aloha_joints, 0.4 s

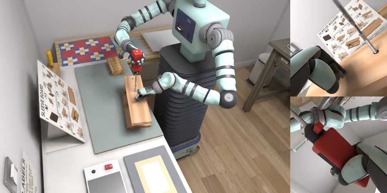R joints 63 21 -51 86 -59 39 19, 449 174 1219, 50 87 -4, -86 50 6, 6, tips 15 33 100, 18 54 102, 4 49 101. L joints 16 57 -36 126 25 -64 82, 448 219 1006, 36 -13 -93, -93 7 -37, 0, tips 18 -37 68, 14 -42 105, 5 -37 62. Torso joints 371. Base. Camera 809 977 1867, -33 -63 -70, -90 42 5
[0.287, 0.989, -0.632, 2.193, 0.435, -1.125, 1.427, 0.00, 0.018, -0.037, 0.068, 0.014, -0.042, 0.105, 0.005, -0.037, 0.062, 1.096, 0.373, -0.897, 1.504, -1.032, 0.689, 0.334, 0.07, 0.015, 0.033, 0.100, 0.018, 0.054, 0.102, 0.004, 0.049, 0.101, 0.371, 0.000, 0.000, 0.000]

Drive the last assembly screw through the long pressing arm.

[0.288, 0.979, -0.647, 2.168, 0.429, -1.113, 1.419, 0.00, 0.018, -0.037, 0.068, 0.013, -0.046, 0.105, 0.005, -0.037, 0.062, 1.092, 0.367, -0.899, 1.491, -1.031, 0.697, 0.323, 0.00, 0.019, 0.060, 0.084, 0.017, 0.036, 0.096, 0.004, 0.048, 0.101, 0.371, 0.000, 0.000, 0.000]
